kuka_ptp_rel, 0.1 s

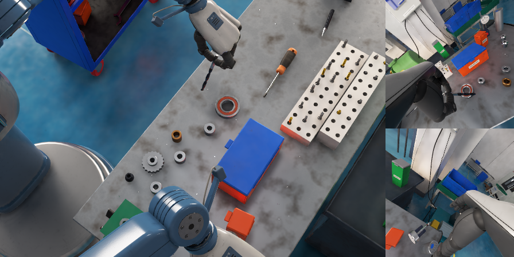R joints 100 9 -98 85 -116 77 -98, 804 142 348, 0 0 -100, 100 0 0, 136, tips 21 -15 175, 30 148 177, 6 149 178, -18 150 173, -40 147 146. L joints -40 44 51 130 63 -74 1, 421 604 191, 0 0 -100, -100 0 0, 0, tips 25 -54 154, 26 -79 156, 9 -63 91, -14 -60 82, -31 -58 74. Torso joints 419. Camera 822 10 1370, -26 30 -92, 81 59 -3

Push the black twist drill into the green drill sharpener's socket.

R: PTP_REL {A1 0.24, A2 0.00, A3 -0.07, A4 0.12, A5 0.21, A6 0.02, A7 0.09}
L: PTP_REL {A1 -0.10, A2 0.06, A3 0.19, A4 0.12, A5 0.12, A6 -0.07, A7 0.09}
L: GRIP(0.5)
SET_torso({t1 8.5})
